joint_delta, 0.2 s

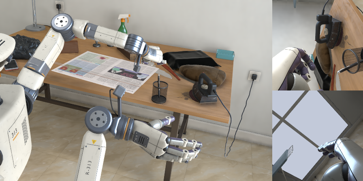R joints 74 32 -37 115 14 -96 134, 639 -180 335, 87 47 -14, 46 -88 -9, 96, tips 15 -12 123, 21 106 124, 4 106 125, -13 107 122, -28 104 102. L joints -27 135 25 89 73 -63 20, 608 514 231, -2 74 -68, -100 -2 1, 26, tips 16 -19 106, 16 -75 108, 6 -43 74, -10 -40 66, -21 -39 60. Torso joints 454. Base. Camera 481 -790 784, 4 88 -48, 100 -1 6

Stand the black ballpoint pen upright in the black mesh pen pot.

done
